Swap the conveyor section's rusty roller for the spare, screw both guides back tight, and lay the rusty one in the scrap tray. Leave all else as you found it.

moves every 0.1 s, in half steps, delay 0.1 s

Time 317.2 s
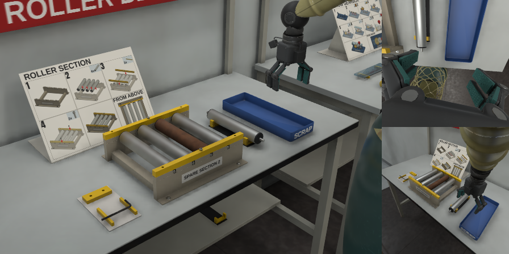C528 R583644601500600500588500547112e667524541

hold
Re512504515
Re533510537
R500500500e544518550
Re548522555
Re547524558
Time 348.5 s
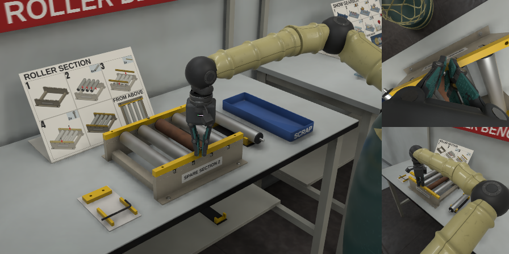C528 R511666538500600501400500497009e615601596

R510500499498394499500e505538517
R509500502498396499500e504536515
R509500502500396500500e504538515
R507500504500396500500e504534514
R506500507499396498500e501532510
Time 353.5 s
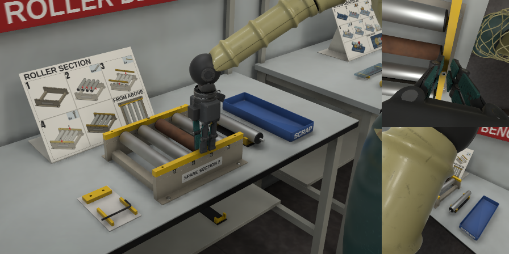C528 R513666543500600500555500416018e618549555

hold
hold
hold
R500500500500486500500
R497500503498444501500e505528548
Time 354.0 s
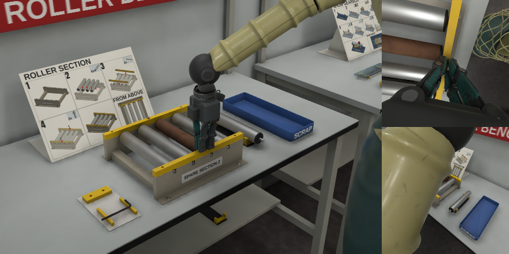C528 R513665543500600501556500417009e617549554

R493500504498404501500e508548577
R489500505498388501500e505558579
R488500503498386501500e501560574
R487500499498386501500e498562569
R487500497498386501500e496564561
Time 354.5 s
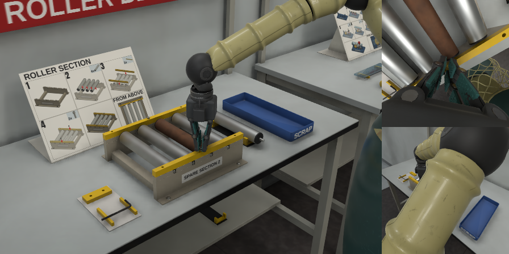C528 R511665544500600501600500492009e618560570

R486500495498388501500e494562553
R488500493498388501500e494560547
R489500490498386501500e493560543
R491500488498386501500e494558539
R494500487498386501500e493556535
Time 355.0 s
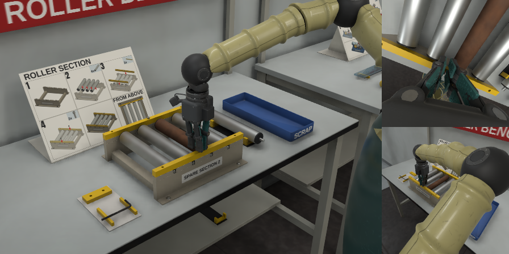C528 R508665542501600501556499583009e616576583

R496500486498388501500e494554533
R498500486498388501500e495552528
R500502485498386501500e495550526
R505502486498386501500e497548526
R505502488498388499500e498548525
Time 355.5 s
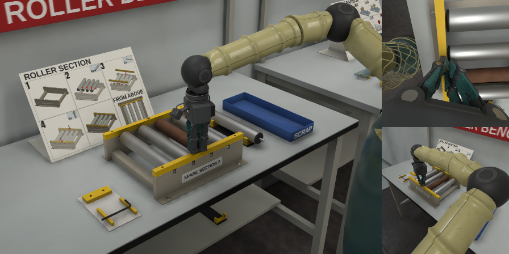C528 R508665539500600501456499590009e615589591

R508502490498390499500e500546523
R510502491498390501500e501542520
R511502495498390501500e503540520
R512502497498392499500e501544520
R512502499499392498500e503542520
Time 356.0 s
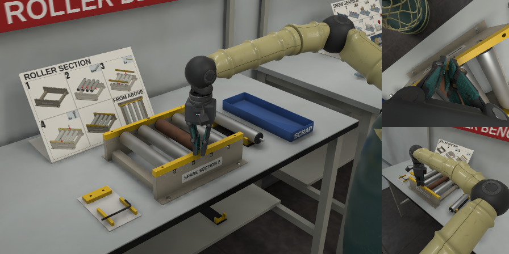C528 R510665537500600500400500510009e615600596

R511502501499392498500e503542518
R511502503498394499500e504536515
R510502506498396499500e506532515
R508502506500396500500e504534514
R506502507500398500500e501532510
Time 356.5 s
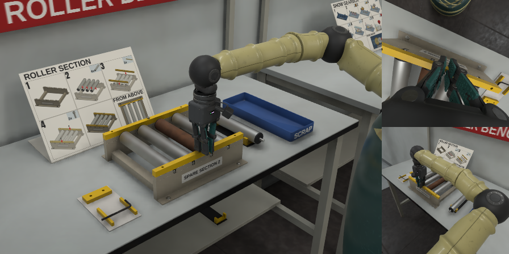C528 R513665539500600500437500422009e616609601

R505502509499398498500e501534510
R503502510499396498500e500530508
R502502508500412500500e500524506
R501502504500452500500e499514502
hold
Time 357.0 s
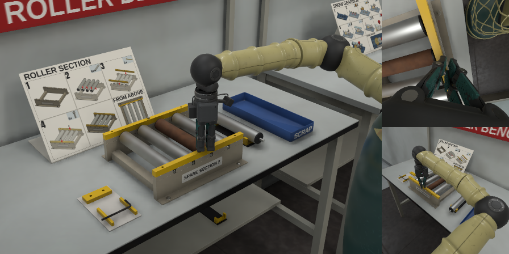C528 R514665541500600500518500402009e617617603

hold
hold
R501502498500500500515
R501502498500500500509
hold
hold
